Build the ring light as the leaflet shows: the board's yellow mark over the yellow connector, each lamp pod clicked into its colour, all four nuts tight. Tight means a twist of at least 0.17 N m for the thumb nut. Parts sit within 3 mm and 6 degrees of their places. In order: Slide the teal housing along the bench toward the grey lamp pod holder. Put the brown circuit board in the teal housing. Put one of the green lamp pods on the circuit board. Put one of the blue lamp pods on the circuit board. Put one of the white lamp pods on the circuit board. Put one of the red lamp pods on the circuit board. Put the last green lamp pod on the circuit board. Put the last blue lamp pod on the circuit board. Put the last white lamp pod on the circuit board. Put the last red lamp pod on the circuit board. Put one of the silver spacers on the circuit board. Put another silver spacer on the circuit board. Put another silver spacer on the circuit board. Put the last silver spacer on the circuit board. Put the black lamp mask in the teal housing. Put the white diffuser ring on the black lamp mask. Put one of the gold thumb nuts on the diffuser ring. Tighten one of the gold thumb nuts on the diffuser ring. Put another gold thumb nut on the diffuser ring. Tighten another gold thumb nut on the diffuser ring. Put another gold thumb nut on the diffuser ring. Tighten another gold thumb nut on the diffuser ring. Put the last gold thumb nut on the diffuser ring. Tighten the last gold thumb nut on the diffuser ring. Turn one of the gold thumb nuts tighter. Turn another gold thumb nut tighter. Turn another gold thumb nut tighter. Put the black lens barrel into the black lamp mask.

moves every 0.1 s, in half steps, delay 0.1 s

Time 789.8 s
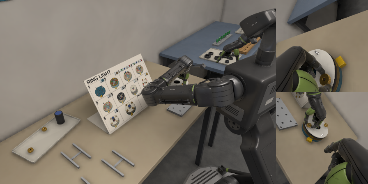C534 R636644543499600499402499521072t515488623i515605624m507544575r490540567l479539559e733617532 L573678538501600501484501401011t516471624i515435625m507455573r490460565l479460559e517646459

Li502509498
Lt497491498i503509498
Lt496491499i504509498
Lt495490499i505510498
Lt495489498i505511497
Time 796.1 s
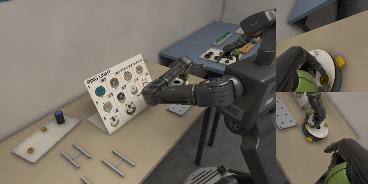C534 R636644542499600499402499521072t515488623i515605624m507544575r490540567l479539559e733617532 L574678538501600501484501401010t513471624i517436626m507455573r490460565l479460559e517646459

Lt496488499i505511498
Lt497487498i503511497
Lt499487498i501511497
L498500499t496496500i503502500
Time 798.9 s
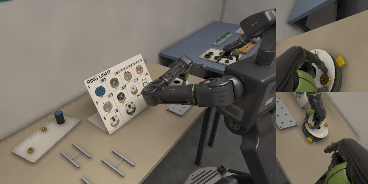C534 R636644543499600499402499521072t515488623i515605624m507544575r490540567l479539559e733617532 L573678538501600501484501401014t507474624i523434626m507455573r490460565l479460559e517646459

Lt508502500i493498500
Lt507500500i494500500
Lt504497500i497503500
Lt502492499i500508499
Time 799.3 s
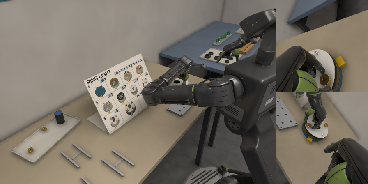C534 R636644542499600499402499521072t515488623i515605624m507544575r490540567l479539559e733617532 L574678538501600501484501401017t515475625i515432626m507455573r490460565l479460559e517646459

Lt501488498i501511498
Lt498490498i501510498
hold
hold
hold
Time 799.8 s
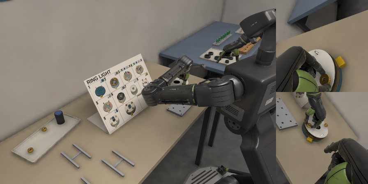C534 R636644542499600499402499521072t515488623i515605624m507544575r490540567l479539559e733617532 L574678538501600501484501401010t515471624i515436626m507455573r490460565l479460559e517646459

Li502509498
Lt498492498
hold
Li502509498
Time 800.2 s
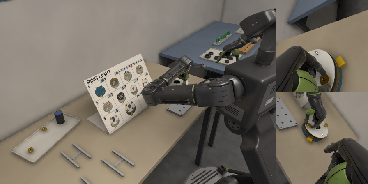C534 R636644543499600499402499521072t515488623i515605624m507544575r490540567l479539559e733617532 L574678538501600501484501401010t514471624i516436626m507455573r490460565l479460559e517646459

hold
Lt500501500i501499500
Lt499504500i500496500
Lt499505500i500495500
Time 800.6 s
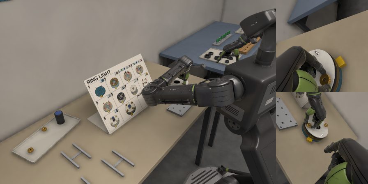C534 R636644542499600499402499521072t515488623i515605624m507544575r490540567l479539559e733617532 L574678538501600501484501401011t514472624i517435626m507455573r490460565l479460559e517646459

Lt500504500
Lt502502500i499498500
Li498500500
Lt503500500i498500500
Lt502498500i499502500
Lt501493499i500507499
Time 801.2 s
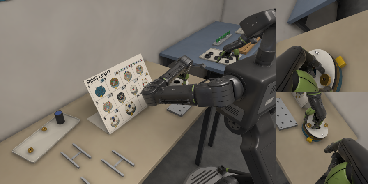C534 R636644542499600499402499521072t515488623i515605624m507544575r490540567l479539559e733617532 L573678538501600501484501401018t515476624i515431626m507455573r490460565l479460559e517646459

Lt500489498i501511498
Lt500489498i501511498
Lt498492499
hold
hold
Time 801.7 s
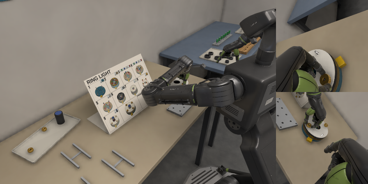C534 R636644542499600499402499521072t515488623i515605624m507544575r490540567l479539559e733617532 L574678538501600501484501401010t515471624i515436626m507455573r490460565l479460559e517646459

Lt499492498
Li502509498
hold
hold
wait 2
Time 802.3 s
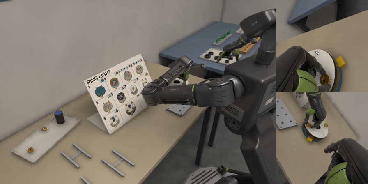C534 R636644542499600499402499521072t515488623i515605624m507544575r490540567l479539559e733617532 L574678538501600501484501401010t515471624i516436626m507455573r490460565l479460559e517646459

Lt500495498i500505498
Lt500501499i500499499
Lt500505500i500495500
hold
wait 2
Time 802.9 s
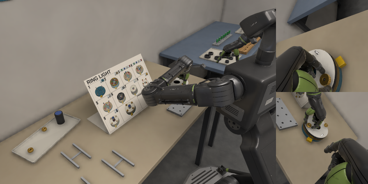C534 R636644542499600499402499521072t515488623i515605624m507544575r490540567l479539559e733617532 L573678538501600501484501401017t515475624i516432626m507455573r490460565l479460559e517646459

hold
hold
hold
Li499499499m499501501r500500501
Ll500501501
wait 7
Lt500495500i500503500
Li500504500
Lt500495500
Lt500496500i500504500
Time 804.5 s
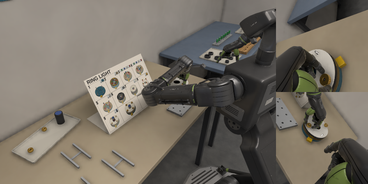C534 R636644542499600499402499521072t515488623i515605624m507544575r490540567l479539559e733617532 L573678538501600501484501401013t515472624i515433625m506456574r490460566l479461560e517646459

Lt500501500i500504500
Li500504500
Lt500495499i500503499r500500499l500500499
Lt501491498i501506498m500500497r500500497l501500498
Ll501500497
Lt501492498m500500497r500500497
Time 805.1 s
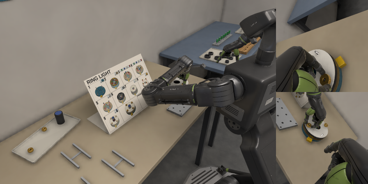C534 R636644543499600499402499521072t515488623i515605624m507544575r490540567l479539559e733617532 L573678538501600501484501401010t515471624i515436625m506456572r490460564l479461558e517646459

Li501506498m500500497r500500497l500500497
Lm500500497r500500497
Lm500500497r500500497l500500498
Lm500500497r500499497l500499498
hold
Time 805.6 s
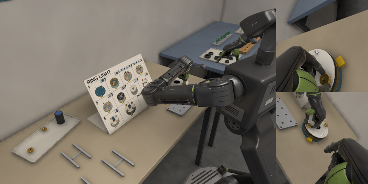C534 R636644542499600499402499521072t515488623i515605624m507544575r490540567l479539559e733617532 L573678538501600501484501401010t515470624i516436625m506456568r490460560l479461555e517646459

Lm500500497
Lm500499498r499499499l500499499
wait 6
Lt501496499i501504499m500500501r500500501l500500501
Lt500504500i500496500m500500502r500500502l500500502
Lt500505500i500495500m500500503r500501503
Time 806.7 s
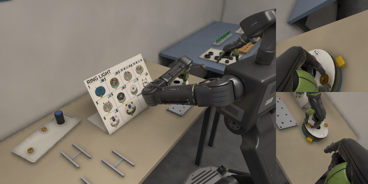C534 R636644542499600499402499521072t515488623i515605624m507544575r490540567l479539559e733617532 L573678538501600501484501401011t515471624i516436625m506455565r490459558l478459553e517646459

Li499496500m500500503l501501502
Lt501502500r500500502l501501502
Lt502500500m500500502r500500502
Lt502499500i500501500m500500502
Lt501496500i500504500l500500501
Lt500491499i501509499r500500501
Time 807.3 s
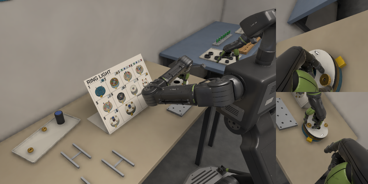C534 R636644542499600499402499521072t515488623i515605624m507544575r490540567l479539559e733617532 L574678538501600501484501401017t516475624i515431625m506456569r490459562l479460556e517646459

Lt500488498i501512498m500500501l500500501
Lt498490498r500500501
Lt497491498i501509498
Lt496491498i503509498m500500501
Lt496490498i505509498
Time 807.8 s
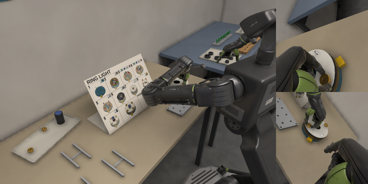C534 R636644542499600499402499521072t515488623i515605624m507544575r490540567l479539559e733617532 L574678538501600501484501401010t516470624i515436625m506456570r490460564l478460557e517646459

Lt495489498i505510497r500500501
Lt495488498i505510497l500500501
Lt496487498i504511497
Lt497487498i503511498
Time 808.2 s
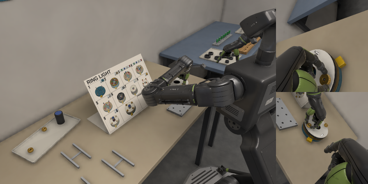C534 R636644542499600499402499521072t515488623i515605624m507544575r490540567l479539559e733617532 L574678538501600501484501401008t509470625i522438625m506456571r490460564l478460558e517646459

Lt499487498
Lt496496499i503501500
Lt495499500i504498500
Lt495501500i504496500
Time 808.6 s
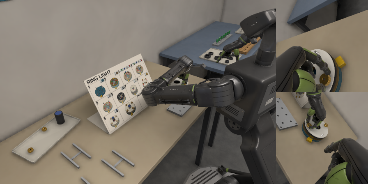C534 R636644542499600499402499521072t515488623i515605624m507544575r490540567l479539559e733617532 L574678538501600501484501401002t503466625i528443625m506456571r490460565l478460558e517646459

Lt500504500i500494500
Lt508507500i493492500
L501498496t514508500i487492500
Lt515506500i486495500
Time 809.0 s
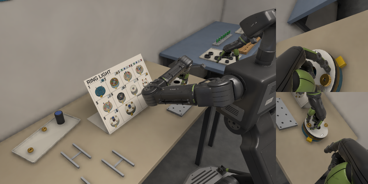C534 R636645543499600499402499521072t515488623i515605624m507544575r490540567l479539559e733617532 L573678538500600501484501401009t502469625i529436625m506456571r490460565l478460558e517646459

Lt510500499i491501500
Lt505494499i497507499
Lt501489498i500511498
Lt498490498i501510498
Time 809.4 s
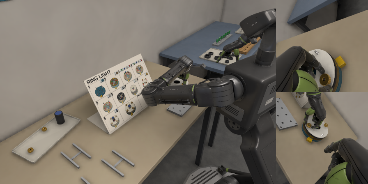C534 R636644542499600499402499521072t515488623i515605624m507544575r490540567l479539559e733617532 L574678538501600501484501401013t516472624i515434625m507456571r490460565l478460558e517646459

Li501509498
Lt497491498i502509498
Lt497491498i504509498
Lt495490498i505510498
Lt495489498i506510497
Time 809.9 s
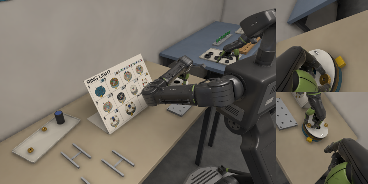C534 R636644542499600499402499521072t515488623i515605624m507544575r490540567l479539559e733617532 L574678538501600501484501401010t514470624i517436625m507456571r490460565l478460558e517646459

Lt496488498i505511497
Lt497487498i503511497
Lt498487499i501510498
Lt496496500i503502500
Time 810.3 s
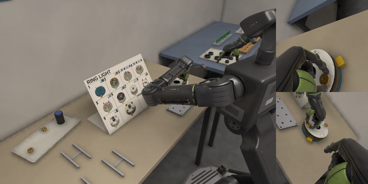C534 R636644542499600499402499521072t515488623i515605624m507544575r490540567l479539559e733617532 L574678538501600501484501401005t506468624i525440624m507456571r490460565l478460558e517646459

Lt495498499i504499500
Lt495500499i505497500
Lt497502499i502496500
Lt504506500i496494500
